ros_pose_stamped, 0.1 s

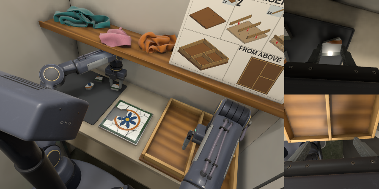R 279 -362 173, 0 0 -100, 0 -100 0, 110. L 569 153 33, 0 0 -100, 10 -99 0, 46. Base. Camera -87 -225 717, 68 21 -70, 41 -91 12
right_pose: {position: {x: 0.2787, y: -0.3618, z: 0.1728}, orientation: {x: -1.000, y: 0.001, z: 0.001, w: 0.000}}
right_gripper: {position: 0.1100}
left_pose: {position: {x: 0.5688, y: 0.1526, z: 0.0330}, orientation: {x: 0.999, y: 0.051, z: 0.001, w: 0.001}}
left_gripper: {position: 0.0463}
base: {forward: 0.0000, left: 0.0000, turn_left: 0.000}

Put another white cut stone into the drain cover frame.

right_pose: {position: {x: 0.2787, y: -0.3619, z: 0.1728}, orientation: {x: -1.000, y: 0.001, z: 0.000, w: 0.000}}
left_pose: {position: {x: 0.5636, y: 0.1487, z: 0.0413}, orientation: {x: 1.000, y: 0.016, z: 0.000, w: 0.001}}
left_gripper: {position: 0.0425}
